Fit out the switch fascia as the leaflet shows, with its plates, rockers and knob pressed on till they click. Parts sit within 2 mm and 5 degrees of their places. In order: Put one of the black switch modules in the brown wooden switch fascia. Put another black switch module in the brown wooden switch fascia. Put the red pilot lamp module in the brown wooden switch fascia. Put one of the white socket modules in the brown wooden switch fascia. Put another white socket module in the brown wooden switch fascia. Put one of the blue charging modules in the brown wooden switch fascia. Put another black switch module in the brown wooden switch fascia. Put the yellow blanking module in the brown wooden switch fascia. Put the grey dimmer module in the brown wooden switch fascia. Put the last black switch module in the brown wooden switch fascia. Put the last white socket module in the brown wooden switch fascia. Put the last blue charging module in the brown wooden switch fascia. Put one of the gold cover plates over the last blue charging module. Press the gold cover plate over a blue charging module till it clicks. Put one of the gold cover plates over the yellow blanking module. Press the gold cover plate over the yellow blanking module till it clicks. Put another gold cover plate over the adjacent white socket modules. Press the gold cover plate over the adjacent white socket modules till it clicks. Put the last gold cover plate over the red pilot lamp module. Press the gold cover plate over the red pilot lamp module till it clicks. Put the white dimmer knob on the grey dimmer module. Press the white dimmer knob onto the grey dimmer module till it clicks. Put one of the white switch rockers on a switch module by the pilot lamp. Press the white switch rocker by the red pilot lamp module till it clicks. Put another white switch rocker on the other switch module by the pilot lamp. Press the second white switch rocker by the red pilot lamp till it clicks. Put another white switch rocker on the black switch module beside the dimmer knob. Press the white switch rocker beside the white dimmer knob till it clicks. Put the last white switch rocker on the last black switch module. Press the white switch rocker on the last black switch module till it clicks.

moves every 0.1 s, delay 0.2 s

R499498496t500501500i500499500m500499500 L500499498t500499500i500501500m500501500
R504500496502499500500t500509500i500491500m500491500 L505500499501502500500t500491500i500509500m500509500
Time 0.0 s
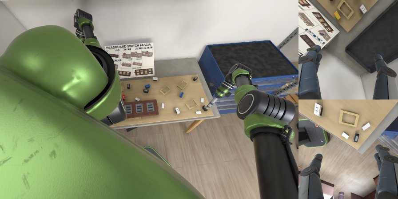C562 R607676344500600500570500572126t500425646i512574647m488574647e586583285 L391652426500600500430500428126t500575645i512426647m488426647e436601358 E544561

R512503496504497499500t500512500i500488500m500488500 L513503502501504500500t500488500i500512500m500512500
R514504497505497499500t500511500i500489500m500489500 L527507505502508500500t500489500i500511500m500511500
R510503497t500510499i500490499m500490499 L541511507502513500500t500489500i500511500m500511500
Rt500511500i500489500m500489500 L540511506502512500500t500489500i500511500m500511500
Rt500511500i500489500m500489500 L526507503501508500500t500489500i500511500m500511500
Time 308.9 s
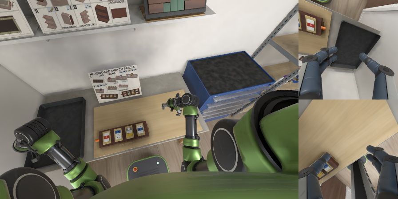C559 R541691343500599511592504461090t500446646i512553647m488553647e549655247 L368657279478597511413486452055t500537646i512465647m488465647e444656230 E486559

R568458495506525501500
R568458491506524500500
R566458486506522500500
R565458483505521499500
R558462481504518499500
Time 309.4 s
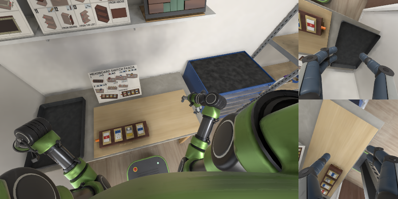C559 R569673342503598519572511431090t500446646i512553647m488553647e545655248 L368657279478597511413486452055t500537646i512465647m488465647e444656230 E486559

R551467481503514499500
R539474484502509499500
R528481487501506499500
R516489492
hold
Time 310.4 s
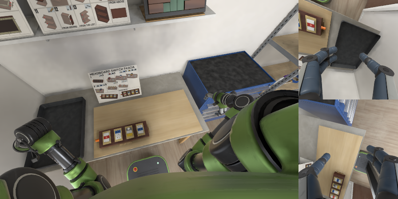C559 R594657334509597523554514417090t500446646i512553647m488553647e548656257 L368657279478597511413486452055t500537646i512465647m488465647e444656230 E486559

hold
hold
hold
hold
hold
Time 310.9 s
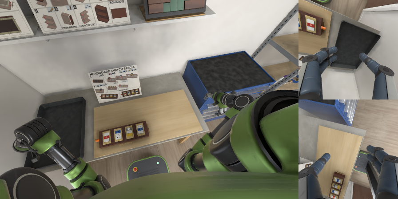C559 R593657334509597523554514417090t500446646i512553647m488553647e548656257 L368657279478597511413486452055t500537646i512465647m488465647e443656230 E486559

done
